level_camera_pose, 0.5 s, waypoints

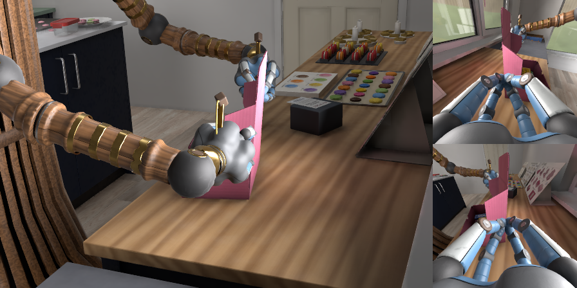R 29 441 1231, 32 14 94, 60 74 -32, 0, tips 0 -7 179, 9 2 180, -1 10 181, -10 1 179. L 95 443 1619, -1 15 -99, -67 -74 -10, 2, tips 0 9 179, 7 -1 180, 0 -12 182, -7 -1 180. Base. Camera 1411, -2 34 94, 100 5 0
R507610558532514594560574468000t500500500i500500500m500500500r500500500 L524611655499515401433426490002t500500500i500500500m500500500r500500500 B500500500

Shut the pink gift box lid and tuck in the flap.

R513611560525515596559576473068t500463500i536498498m501535498r466500499 L528612651492515401436424494069t500535500i538502500m500467498r464501500
